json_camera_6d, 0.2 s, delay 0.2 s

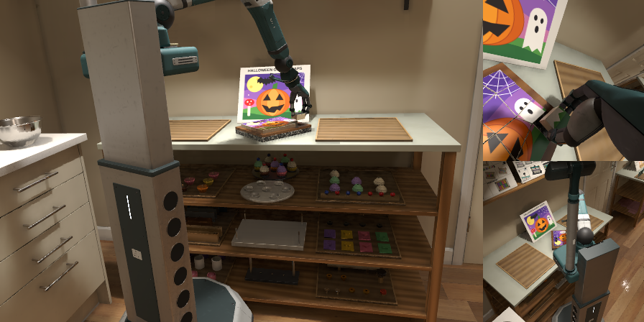R 249 -210 1633, -5 96 26, 85 -9 52, 39, tips 15 19 124, 21 73 125, 4 73 125. Base. Camera 402, -6 -95 -31
{"arm": {"position": [0.249, -0.210, 1.633], "rotation": [-0.521, -0.246, 0.817, 0.852, -0.092, 0.515], "gripper": 0.039, "thumb": [0.015, 0.019, 0.124], "index": [0.021, 0.073, 0.125], "middle": [0.004, 0.073, 0.125]}, "base": [0.000, 0.000, 0.000]}

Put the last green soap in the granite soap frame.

{"arm": {"position": [0.250, -0.201, 1.636], "rotation": [-0.529, -0.240, 0.814, 0.848, -0.101, 0.520], "gripper": 0.024, "thumb": [0.015, 0.026, 0.124], "index": [0.021, 0.069, 0.124], "middle": [0.004, 0.069, 0.124]}, "base": [0.000, 0.000, 0.000]}
